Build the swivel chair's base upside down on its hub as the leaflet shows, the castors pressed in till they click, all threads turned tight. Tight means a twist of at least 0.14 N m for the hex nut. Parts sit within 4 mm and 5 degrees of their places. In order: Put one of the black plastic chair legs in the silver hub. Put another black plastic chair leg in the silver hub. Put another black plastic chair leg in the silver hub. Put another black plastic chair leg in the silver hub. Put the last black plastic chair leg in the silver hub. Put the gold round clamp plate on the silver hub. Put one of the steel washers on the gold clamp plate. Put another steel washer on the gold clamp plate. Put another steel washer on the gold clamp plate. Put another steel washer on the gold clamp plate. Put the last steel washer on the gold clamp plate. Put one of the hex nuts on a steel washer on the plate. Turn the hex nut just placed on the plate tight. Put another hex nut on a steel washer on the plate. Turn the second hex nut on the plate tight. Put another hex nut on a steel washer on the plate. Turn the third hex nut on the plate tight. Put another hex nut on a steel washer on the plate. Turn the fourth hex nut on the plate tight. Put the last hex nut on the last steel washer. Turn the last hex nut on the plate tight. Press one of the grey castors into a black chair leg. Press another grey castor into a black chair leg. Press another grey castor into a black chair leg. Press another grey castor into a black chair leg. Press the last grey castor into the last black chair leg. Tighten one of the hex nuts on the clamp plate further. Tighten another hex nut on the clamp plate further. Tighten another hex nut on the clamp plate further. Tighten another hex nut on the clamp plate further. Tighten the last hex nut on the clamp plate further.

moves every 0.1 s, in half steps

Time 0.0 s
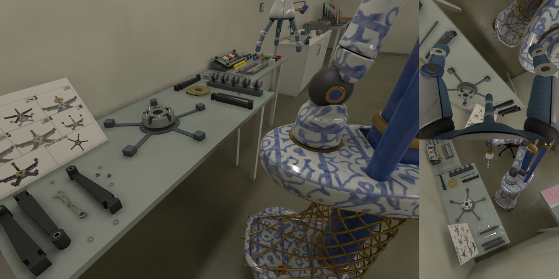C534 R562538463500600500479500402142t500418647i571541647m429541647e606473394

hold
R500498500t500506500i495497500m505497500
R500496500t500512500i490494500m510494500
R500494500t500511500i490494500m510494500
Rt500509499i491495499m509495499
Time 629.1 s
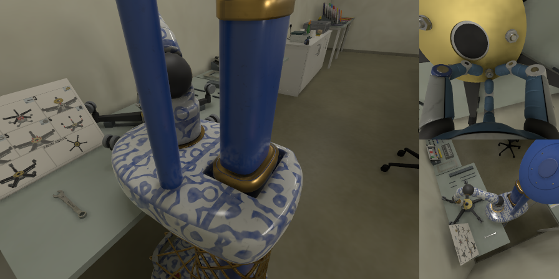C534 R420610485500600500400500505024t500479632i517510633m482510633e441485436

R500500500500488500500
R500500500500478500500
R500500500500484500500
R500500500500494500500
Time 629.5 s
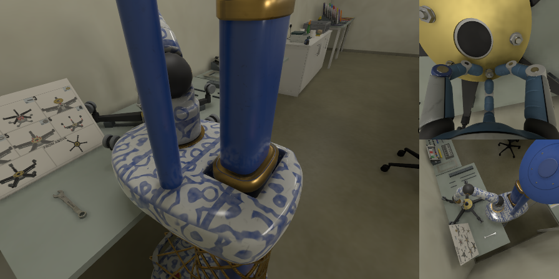C534 R420610485500600500400500495024t500479632i517510633m482510633e442485437

hold
Rt500503500i497498500m502499500
Rt500506500i496497500m504497500
Ri495497500
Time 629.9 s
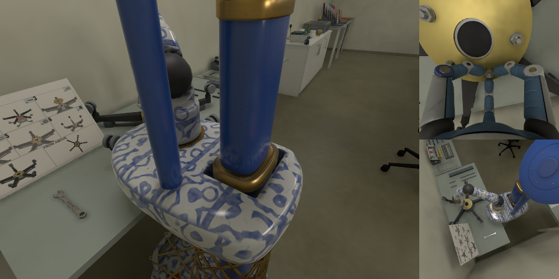C534 R420610485500600500400500495018t500483632i515508633m485509633e442485437

Rt500504500i495497500m504497500
Rt500504500i495498500m505498500
Ri495497500m505498500
Rt500504500i500500499m505498500
Rt500499500i498499498m501499499
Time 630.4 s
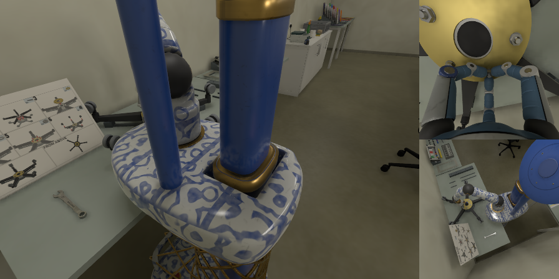C534 R420610485500600500400500495010t500487633i511506634m489506633e442485437

Rt500508494i485492488m513493489
R500500500t500515487i476487478m521488478
R500500500500502500500t500516487i477487478m522488478
R501500502500518500500
R501498502500536500500t500517487i476486476m523487477
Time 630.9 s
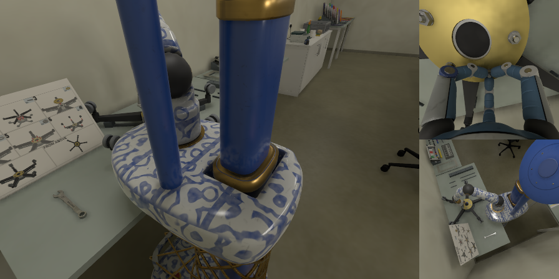C534 R420610485500600500400500499007t500489631i511506632m490506632e442485437

R500498500500534500500t500519484i473485472m525485473
R500500500500522500500t500521482i471484468m527484469
Rt500522481i470483466m528484467
R501500502500504500500
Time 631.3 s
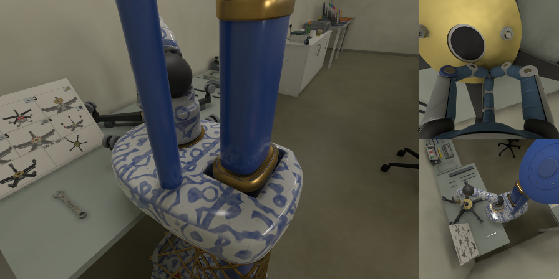C534 R420610485500600500401500516007t500489632i511506633m490506632e440485436

hold
hold
R500500500501516502500
R500500500501528502500
R500500500500534500500
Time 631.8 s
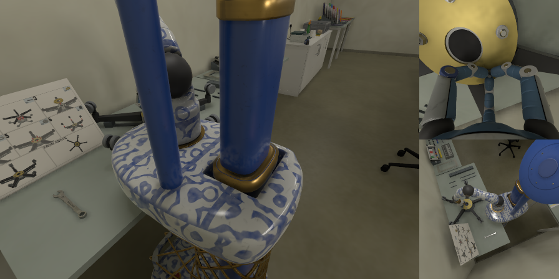C534 R420610485499600500403499526007t500489632i511506633m490506633e440485436

R501500502500534500500
R500500503500528500500
R500500503500520500500
hold
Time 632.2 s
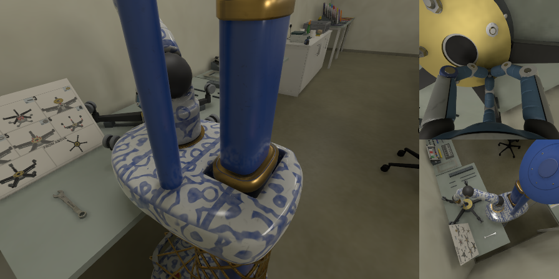C534 R420610485500600500410500543008t500489632i512506633m490507633e439485435

R500500500
R500500500502502499500t500522479i469484464m527483465
hold
hold
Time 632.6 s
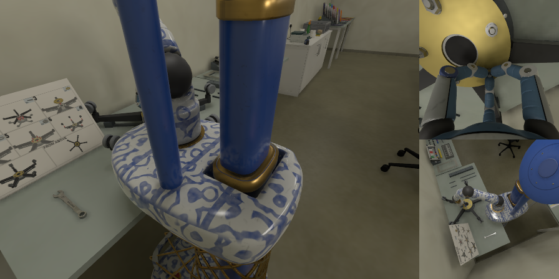C534 R420610485500600500410500544008t500489632i512506633m490507633e438485435

Rt500517486i474487475m523486476
Rt500506495i489495493m509494493
Rt500499500i500500501m499500500
Rt500498500i501501500m499501500
Rt500498500i502501500m498501500
R500500500t500497500i502502499m498501500
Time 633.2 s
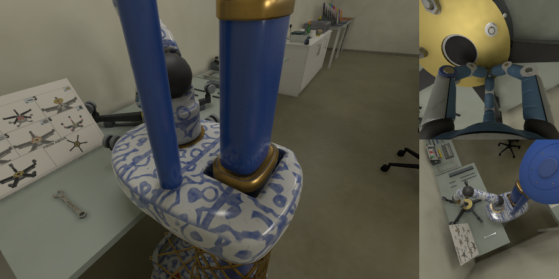C534 R420610485500600500411500545011t500487632i513506634m489507633e438485435

Rt500495500i504503499m495503500
hold
Ri502502499m497501499
Ri500501500
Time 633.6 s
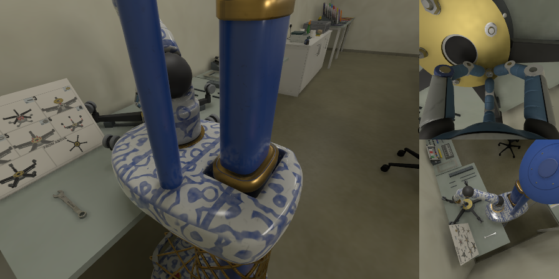C534 R420610485500600500411500545020t500482632i516509633m485509632e438485435

hold
hold
R500480500t500494500i504503500m495503500
R502458496t500489501i509505500m490505501
R509436481t500486502i512507501m487507502
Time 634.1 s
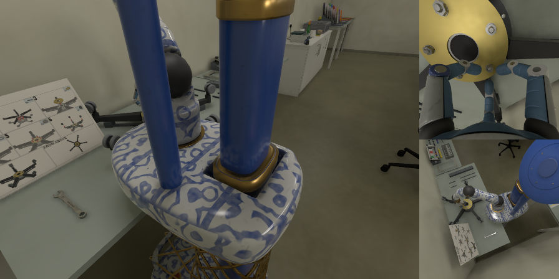C534 R420606485500600500411500545029t500477633i519511633m481511632e439482433

R516420467
R522410455
R525404448m498501500
R527404444
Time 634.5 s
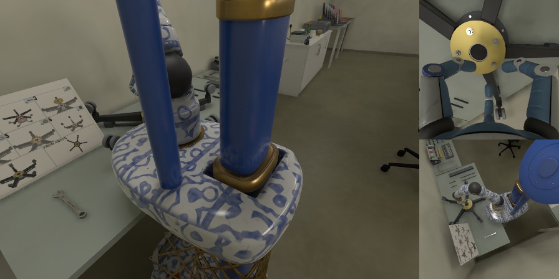C534 R425585475500600501411499545050t500467634i528516634m472516634e446469420

R527406444497500500500
R525416448
R520430456
R516452467
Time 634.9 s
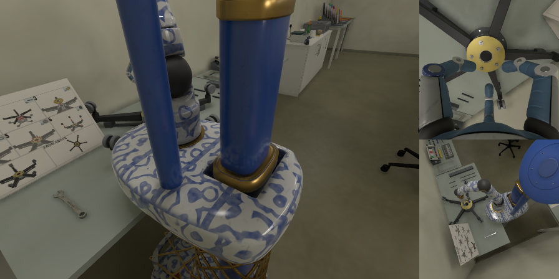C534 R430569465500600501411499545050t500467634i528516634m472516634e456459404

R513472476
R506486488
hold
hold
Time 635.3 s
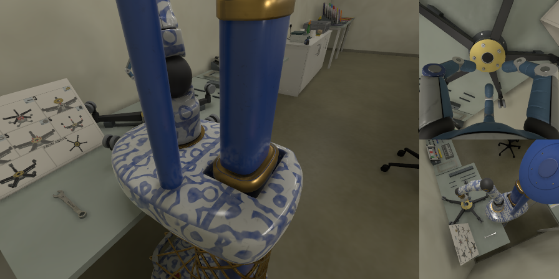C534 R431566463500600500411500545050t500467634i528516634m472516634e459458400

hold
hold
hold
hold
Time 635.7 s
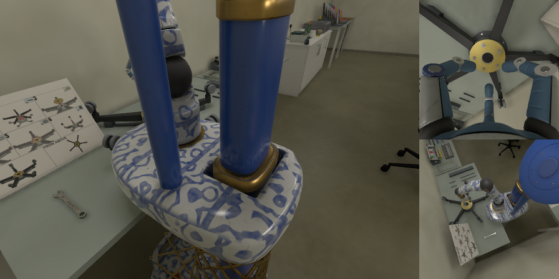C534 R431566463500600500411500545050t500467634i528516634m472516634e459458400

hold
hold
hold
hold
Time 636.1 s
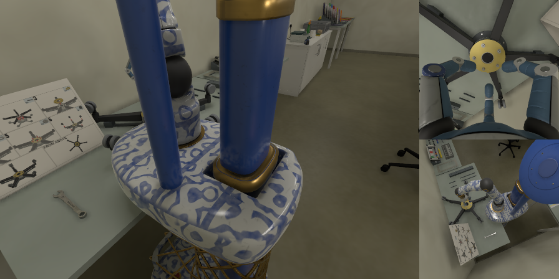C534 R431566463500600500411500545050t500467634i528516634m472516634e459458400

done
